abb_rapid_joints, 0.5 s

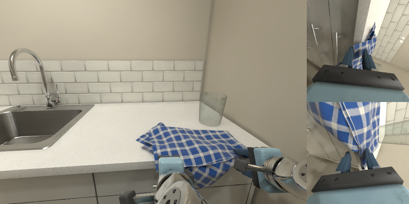R joints -75 40 -13 72 36 33 46, 290 418 900, 6 87 -49, 3 49 87, 44. L joints 45 -81 12 134 -47 65 -45, 39 398 916, 3 90 -44, 1 44 90, 30. Torso joints 251. Camera -21 94 1201, 9 95 -29, 100 -9 0
T_ROB_R: MoveAbsJ [-74.5,40.3,-12.7,72.4,36.4,33.3,46.1], vmax, fine, tool0;
T_ROB_R: g_MoveTo 43.9;
T_ROB_L: MoveAbsJ [45.4,-81.2,12.4,134.3,-47.0,65.2,-44.5], vmax, fine, tool0;
T_ROB_L: g_MoveTo 29.8;
Set_torso [251.0];

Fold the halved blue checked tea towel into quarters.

T_ROB_R: MoveAbsJ [-74.6,40.4,-12.8,72.3,36.4,33.4,46.2], vmax, fine, tool0;
T_ROB_R: g_MoveTo 43.6;
T_ROB_L: MoveAbsJ [44.9,-82.5,11.7,135.7,-47.5,65.0,-44.7], vmax, fine, tool0;
T_ROB_L: g_MoveTo 43.8;
